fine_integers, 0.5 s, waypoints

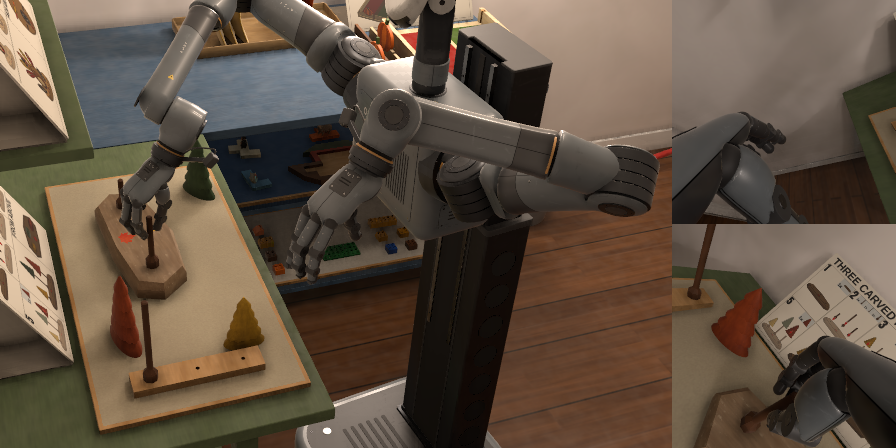R 534 -189 146, 0 0 -100, 97 24 0, 18, tips 17 29 124, 25 64 125, 6 64 125, -13 40 66. L 416 314 417, 0 0 -100, -96 -28 0, 96, tips 17 13 122, 29 -106 123, 6 -107 125, -18 -107 121. Camera 964 1304 1297, -40 -70 -59, -89 46 5
53352,-18919,14555,19298,24776,51,1809,1710,2918,12363,2502,6377,12488,560,6377,12481,-1309,4006,6642,41617,31409,41732,-25111,18825,10,9600,1688,1264,12196,2906,-10600,12348,560,-10692,12458,-1799,-10700,12100

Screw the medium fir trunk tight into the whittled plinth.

53360,-18904,14542,19488,24688,208,658,1710,3418,12363,2402,5777,12488,560,5705,12488,-1318,4005,6652,41597,31451,41726,-25103,18834,11,9600,1688,1264,12196,2906,-10600,12348,560,-10692,12458,-1799,-10700,12100
